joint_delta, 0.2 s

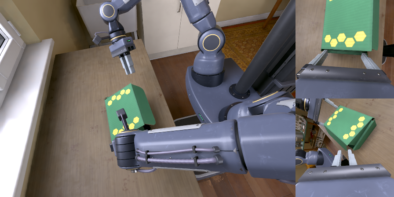R joints 28 28 33 94 7 69 -36, 445 -138 180, -13 64 -75, 56 -58 -59, 20. L joints 10 35 16 97 -3 47 -82, 492 117 85, 3 -45 -89, -100 -5 0, 110. Torso joints 480. Base. Camera 460 332 612, -10 -58 -81, -97 24 -5

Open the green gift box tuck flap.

R576524531517549493399500 L499505498501499495503501 B500500500
